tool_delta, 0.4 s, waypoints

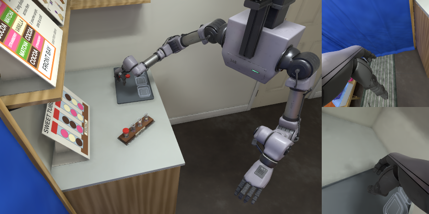R -273 963 1243, 0 100 0, -73 0 68, 43, tips 15 18 125, 23 76 126, 5 76 125, -11 40 66, -27 38 59. L 354 886 449, 0 100 0, 72 0 69, 96, tips 15 12 123, 26 -105 124, 5 -106 125, -16 -106 122, -40 -102 103. Base. Camera 1040, 0 70 72, 100 0 0

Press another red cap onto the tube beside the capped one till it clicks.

R428596514500500506501t500499500i500501500m500500500r500500500l500500500 L500500500500500500500 B500500500
